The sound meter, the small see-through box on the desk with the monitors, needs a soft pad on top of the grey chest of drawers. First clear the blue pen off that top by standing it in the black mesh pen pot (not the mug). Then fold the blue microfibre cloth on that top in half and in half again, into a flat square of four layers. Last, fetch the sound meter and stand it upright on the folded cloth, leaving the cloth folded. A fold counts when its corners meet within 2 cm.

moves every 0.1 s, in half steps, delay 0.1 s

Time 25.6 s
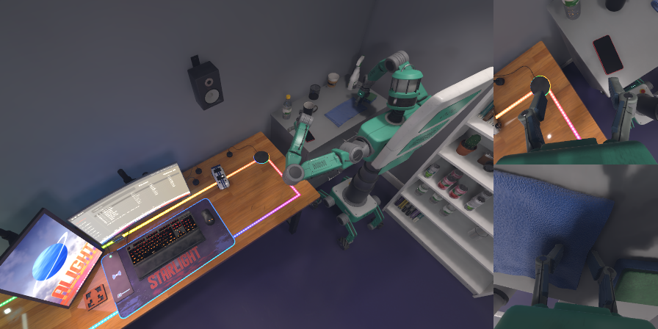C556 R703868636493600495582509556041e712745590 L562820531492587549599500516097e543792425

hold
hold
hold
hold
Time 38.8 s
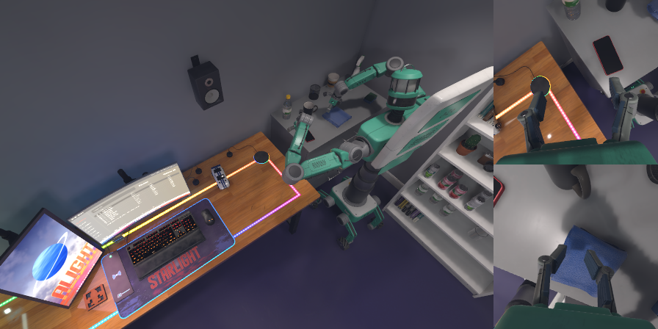C556 R637846601487598512562499579038e722767607 L562820531492587549599500516097e542791426

R608454498494474490522e592482516
R608456498494474490500e593482509
R608456498494474490525e593484505
R609458496494474490500e589488500
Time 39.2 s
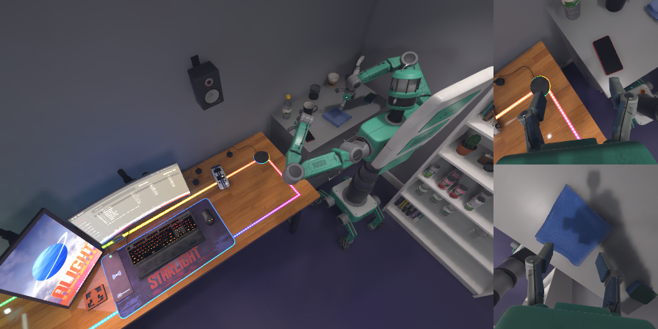C556 R659837601491599506546499589074e743762610 L562820531492587549599500516097e542791426

R609456496494474490524e589490496
R607456497494474490500e591492492
R601458498496474491514e584498489
R585466498496480491500
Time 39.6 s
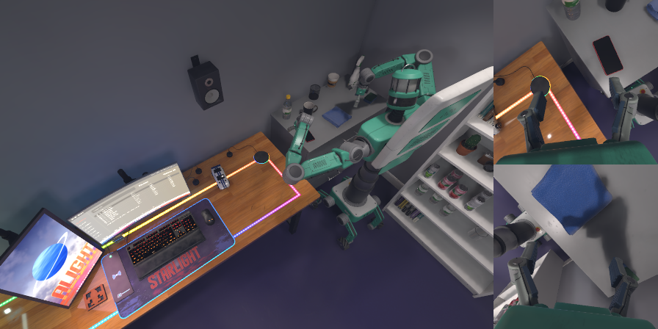C556 R678829601496600502531499595107e763759610 L562820531492587549599500516097e542791426

R563476498497486494500
R535486499498492495500
R514494499499496497500
hold
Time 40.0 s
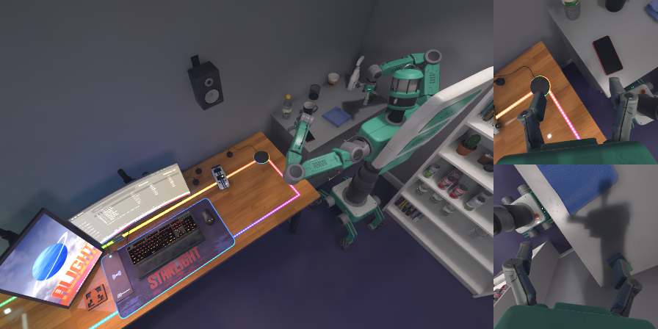C556 R691824601500600500520500598116e775759608 L562820531492587549599500516097e542791426

hold
R491506504500506500486
R476518510500514500460
R456532517502524501460
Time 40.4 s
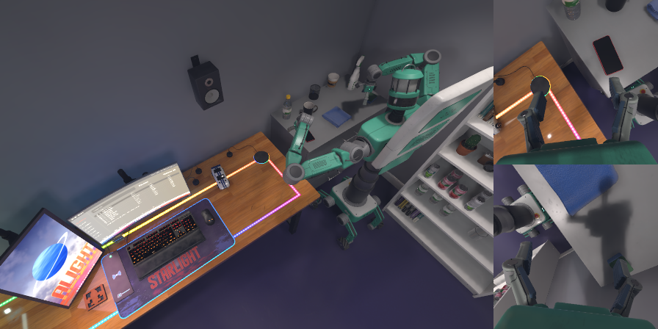C556 R689825602500600500522500597116e774759608 L562820531492587549599500516097e542791426

R443542521503530504460
R434548525503534504460e431520517
R430550528503538504460e424528518
R427552529503540504460
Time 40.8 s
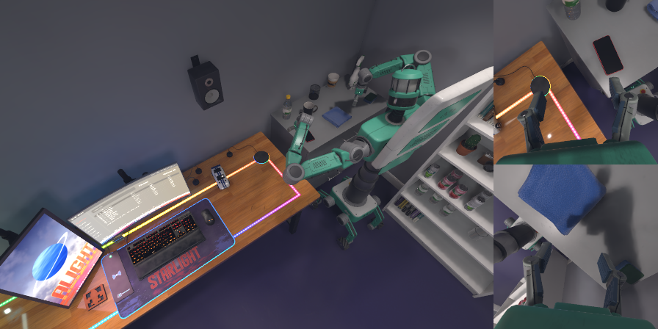C556 R677834606499600501543499590074e762761610 L562820531492587549599500516097e542791426

R426552528504540505460
R422554530503538506460
R421556532503538506464
R426560531504534505500e419546502
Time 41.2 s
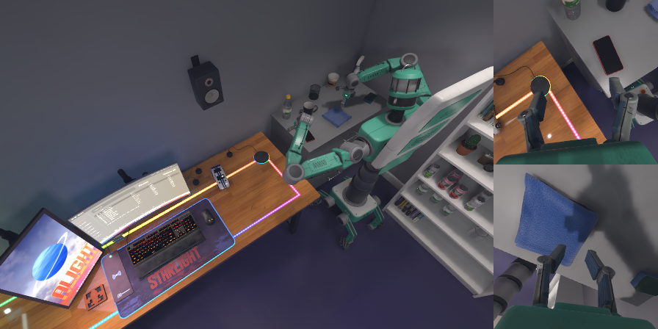C556 R660846612497600503566499575035e745766612 L562820531492587549599500516097e542791426

R437566527503530504500
R462568516503518504500
R487562507503508504500
R502546501
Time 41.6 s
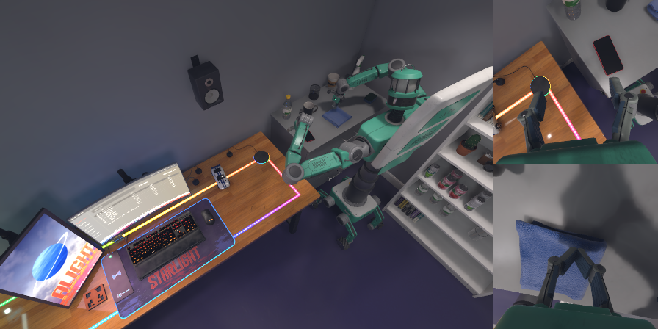C556 R649860617497600505578499562000e731774612 L562820531492587549599500516097e542791426

R506528501
R508512502
R511502504
R515498506
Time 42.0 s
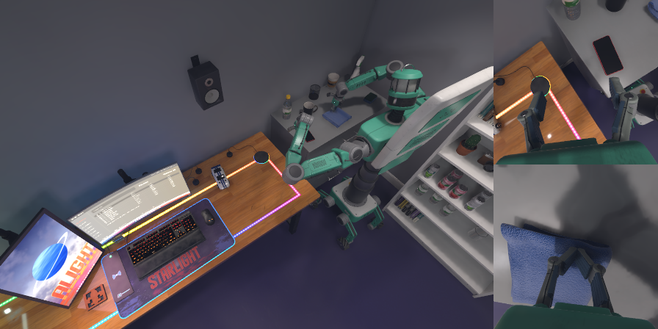C556 R650866617496600505578500562000e730777612 L562820531492587549599500516097e542791426

R514496508e507508504
R512488507
R510476503
R507454499
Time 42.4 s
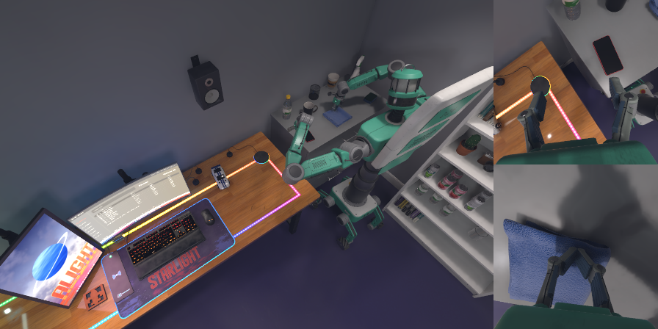C556 R652864619496600505578500562000e733778613 L562820531492587549599500516097e542791426

R510436494500498500517
R528424486498488499500e531462497
R549422477499478497540e553464499
R566430470497470496500e566468500
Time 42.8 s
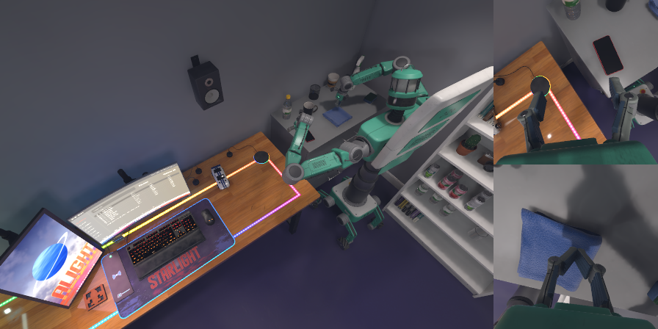C556 R655852617496600505575500566001e737771612 L562820531492587549599500516097e542791426

R573438467497464496540e567472498
R575444466497460496529e568476496
R574444465497460496537e567478493
R575444463496460495500e567480491
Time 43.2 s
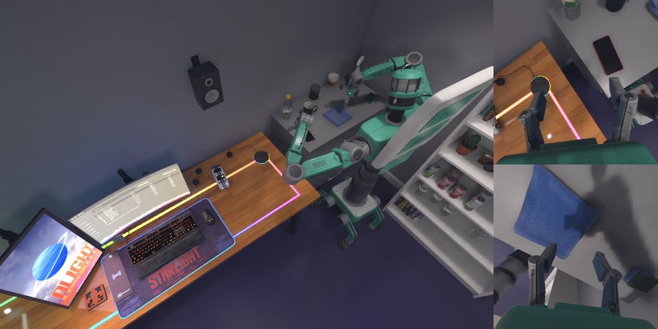C556 R670839611497600503556499583070e752764612 L562820531492587549599500516097e542791426

R574446465496462495525e564482487
R571448466496464495500e562486486
R566454470498466495517e555490487
R554462477497472496500
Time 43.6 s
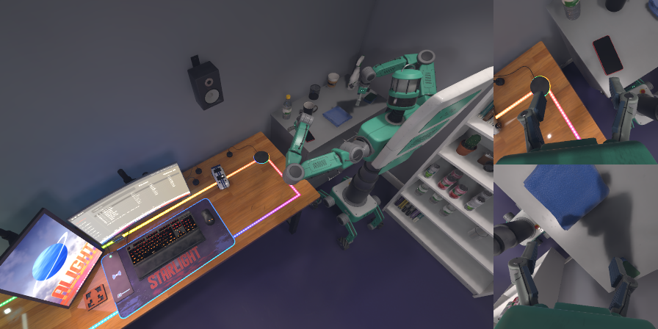C556 R684829604499600501532500595110e767760610 L562820531492587549599500516097e542791426

R539472483497480496500
R522484489
R509494496499496497500
hold
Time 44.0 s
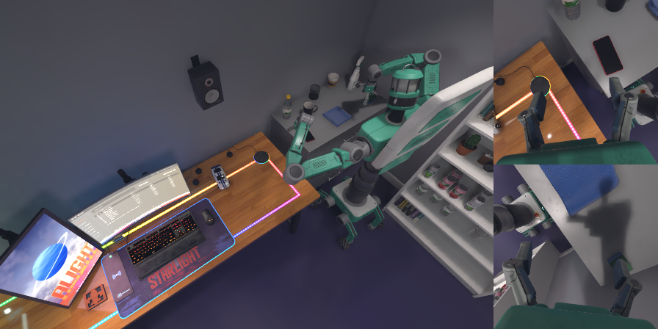C556 R691824601500600500521500598116e775759608 L562820531492587549599500516097e542791426

R501498498
hold
hold
hold
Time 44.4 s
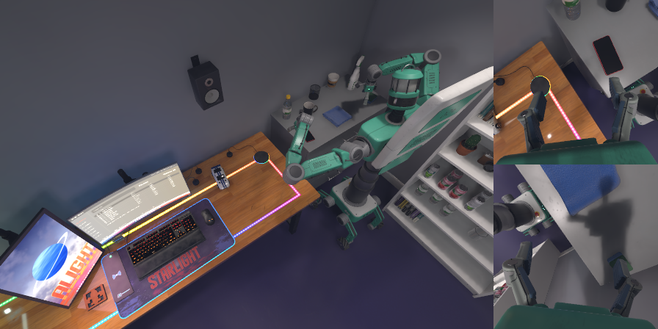C556 R691824601501600500520500598116e774759608 L562820531492587549599500516097e542791426

hold
hold
B498502500
B491506500
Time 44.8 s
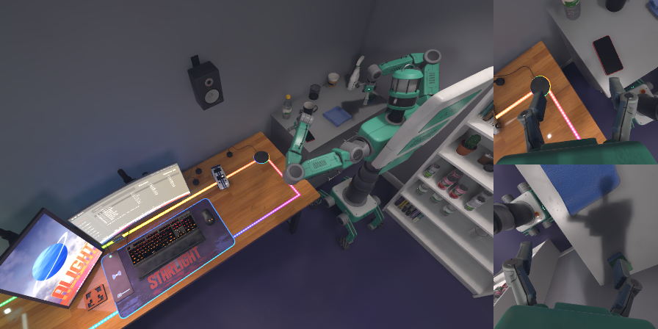C556 R691824601501600500520500598116e774758608 L562820531492587549599500516097e542791426

R502496496 B481512500
B470519500
R497492489502500501500 B461526499
R494494490 B453531499
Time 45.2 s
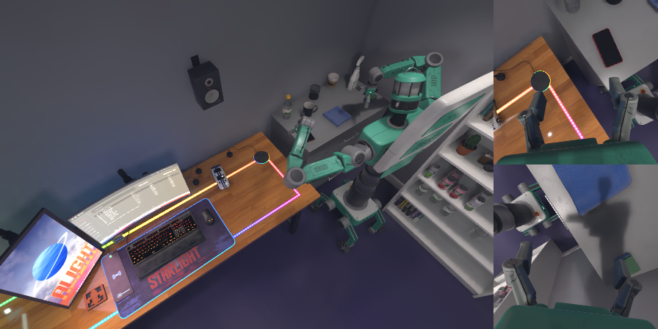C556 R691824591501600499520501598116e773758600 L562819522492587549599500516097e542791418

B447534500
B443536500
B442537499
B443536499
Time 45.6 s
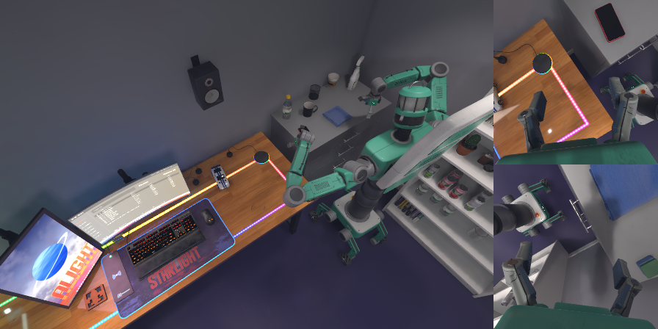C556 R687824564501600500520500598116e771758575 L559820495492587549599500516097e539792393

B446534500
B451531500
B458527500
B467522500
